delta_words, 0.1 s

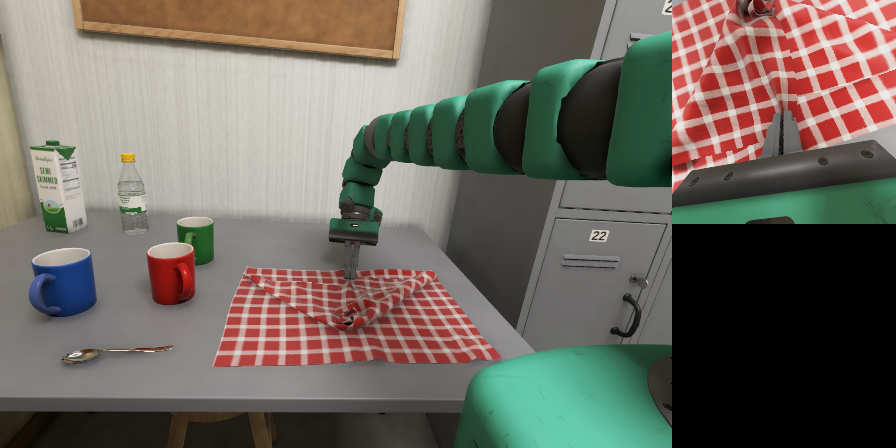R 58 344 708, -3 84 -54, -100 0 6, 2. Camera 362, 2 31 95, 100 -8 0

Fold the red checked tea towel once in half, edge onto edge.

R up 1 near 1 tipaway 0 close 2
